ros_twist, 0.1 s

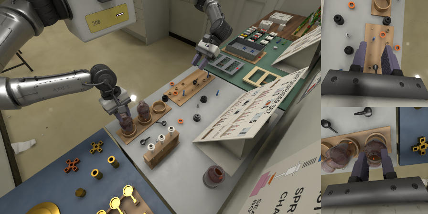R 428 -215 137, 26 0 -97, 0 -100 0, 27. L 470 201 182, -5 -70 -71, -100 7 0, 32. Base. Camera 789 -329 608, -47 41 -78, 69 73 -3

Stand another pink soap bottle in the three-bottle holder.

right_twist: {linear: {x: -0.001, y: 0.001, z: -0.015}, angular: {x: 0.00, y: 0.00, z: 0.00}}
right_gripper: {position: 0.000}
left_twist: {linear: {x: 0.000, y: 0.000, z: 0.000}, angular: {x: 0.00, y: 0.00, z: 0.00}}
left_gripper: {position: 0.032}
cmd_vel: {linear: {x: 0.000, y: 0.000}, angular: {z: 0.00}}
